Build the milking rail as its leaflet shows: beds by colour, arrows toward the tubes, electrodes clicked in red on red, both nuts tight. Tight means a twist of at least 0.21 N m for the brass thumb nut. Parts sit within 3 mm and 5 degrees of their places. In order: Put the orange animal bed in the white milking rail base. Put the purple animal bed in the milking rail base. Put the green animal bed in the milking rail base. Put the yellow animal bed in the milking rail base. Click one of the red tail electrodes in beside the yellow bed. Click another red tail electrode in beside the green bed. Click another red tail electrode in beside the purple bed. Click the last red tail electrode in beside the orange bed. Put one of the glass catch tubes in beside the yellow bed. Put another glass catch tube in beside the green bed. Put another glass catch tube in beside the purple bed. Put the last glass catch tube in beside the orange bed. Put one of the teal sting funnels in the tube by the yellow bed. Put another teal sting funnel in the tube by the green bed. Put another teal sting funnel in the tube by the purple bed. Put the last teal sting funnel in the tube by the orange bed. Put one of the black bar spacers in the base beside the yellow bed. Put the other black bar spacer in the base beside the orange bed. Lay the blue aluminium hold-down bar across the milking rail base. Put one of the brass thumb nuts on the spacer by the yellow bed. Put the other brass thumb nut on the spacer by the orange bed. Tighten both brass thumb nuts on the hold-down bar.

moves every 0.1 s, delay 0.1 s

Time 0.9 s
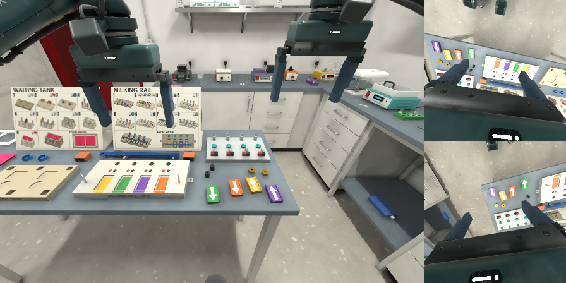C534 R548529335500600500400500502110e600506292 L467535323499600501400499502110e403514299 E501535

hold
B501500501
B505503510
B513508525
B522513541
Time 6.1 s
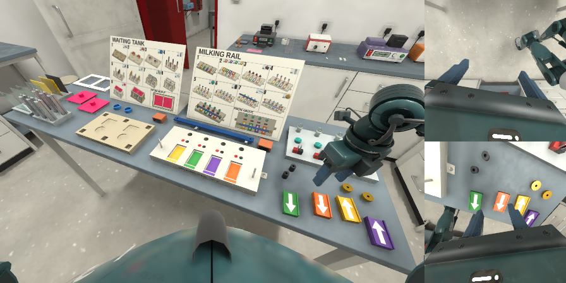C545 R576594309500600500599500511054e632527261 L390566289500600499586499449110e368542224 E500545

R510534489500527500500 L481503482500478501500e509485469
R506528495500514500500 L489502491500488501500
R502521499
R500512501
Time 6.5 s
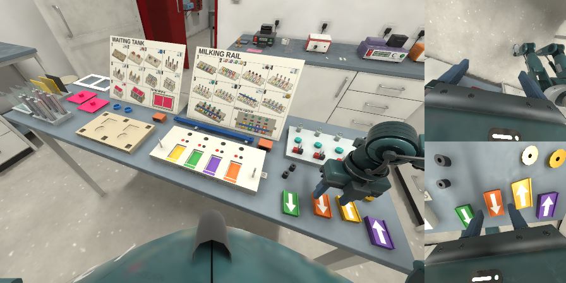C545 R580608305500600500595500470054e634534256 L382568280500600499598499481110e372537211 E500545

hold
hold
hold
hold
R500504500
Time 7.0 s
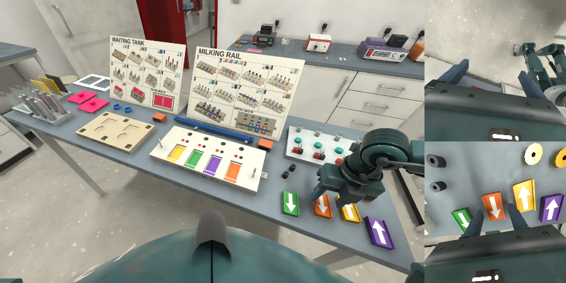C545 R580611305500600500596500470054e634534257 L382568280500600499598500481110e372537211 E500545

R499509500
R499511500e500505504
R500511500e499506503
R500507500e500504502
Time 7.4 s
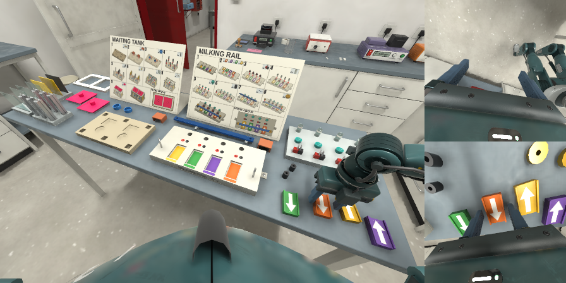C545 R580615305500600500596500470054e634535258 L382568280500600499598500481110e372537211 E500545

hold
hold
R500500500500500500478
hold
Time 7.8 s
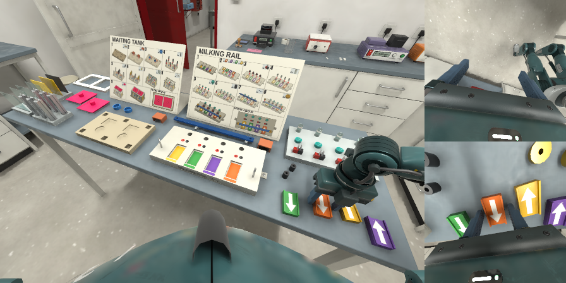C545 R580616305500600500596500470054e634536259 L382568280500600499598500481110e372537211 E500545

hold
hold
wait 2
R500499500
R499493500500500500490
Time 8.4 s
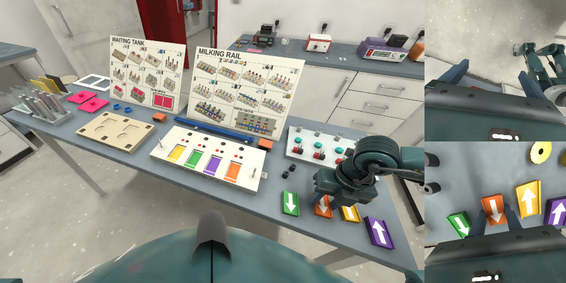C545 R580616305500600500596500470040e634536259 L382568280500600499598500481110e372537211 E500545

R499486500
R499483500
R499484500
R500490500
